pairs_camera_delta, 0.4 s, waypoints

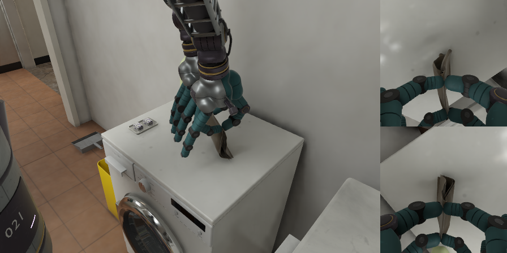R 106 11 932, 17 70 70, -92 36 -14, 0, tips 0 -17 208, 37 145 221, 0 11 211, -37 145 221. L 79 -45 1018, 24 84 48, 96 -28 1, 0, tips 0 17 208, 37 -145 221, 0 -11 211, -37 -145 221. Camera 1506, 0 -83 -56

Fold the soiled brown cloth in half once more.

R: position x=-59 y=+40 z=+8 rotation rx=-1.6 ry=-3.3 rz=+5.1 thumb thumb_x=+0 thumb_y=+3 thumb_z=-1 index index_x=+0 index_y=-5 index_z=+3 middle middle_x=+0 middle_y=-4 middle_z=-2 ring ring_x=+0 ring_y=-4 ring_z=+3 | L: position x=-59 y=+39 z=+10 rotation rx=-1.6 ry=-3.3 rz=+4.7 thumb thumb_x=+0 thumb_y=-2 thumb_z=-1 index index_x=+0 index_y=+1 index_z=+1 middle middle_x=+0 middle_y=+3 middle_z=-1 ring ring_x=+0 ring_y=+1 ring_z=+0
